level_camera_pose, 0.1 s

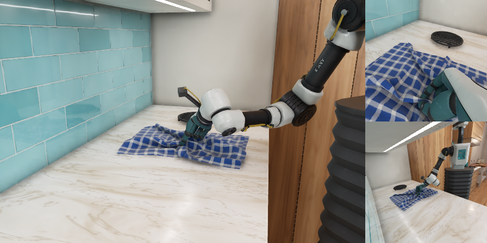R 2 350 973, -49 87 7, 15 0 99, 0, tips 16 39 123, 18 52 124, 7 45 63, -10 43 56, -22 41 51. Camera 376, 0 27 96, 100 0 0
R501588493451587507515500599000t500500500i500500500m500500500r500500500l500500500

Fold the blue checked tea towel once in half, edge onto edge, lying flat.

R500586493t502516494i502485493m500499501l501499501
